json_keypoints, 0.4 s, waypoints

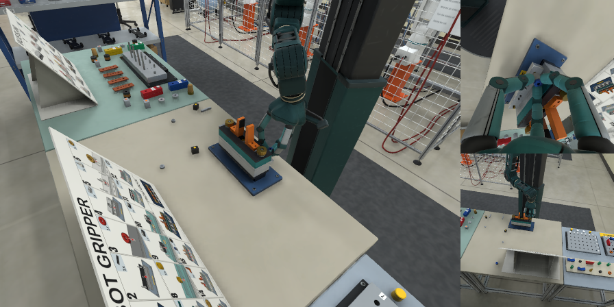R 126 159 86, 29 15 -95, 84 43 32, 12, tips 0 -14 151, 13 7 151, -12 7 150. Base. Camera 330 658 551, -13 -72 -68, -99 15 4
{"arm": {"points": [91.6, 140.8, 200.0, 112.5, 151.8, 81.3, 139.5, 165.5, 91.7], "thumb": [0.0, -14.5, 150.5], "index": [12.9, 7.4, 150.7], "middle": [-11.8, 6.8, 150.3]}, "base": [0.0, 0.0, 0.000]}

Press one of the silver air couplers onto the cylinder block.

{"arm": {"points": [95.0, 142.5, 190.9, 120.5, 155.4, 73.9, 137.4, 164.0, 80.3], "thumb": [0.0, -8.4, 147.9], "index": [2.7, 2.3, 145.7], "middle": [-1.2, 2.0, 145.5]}}
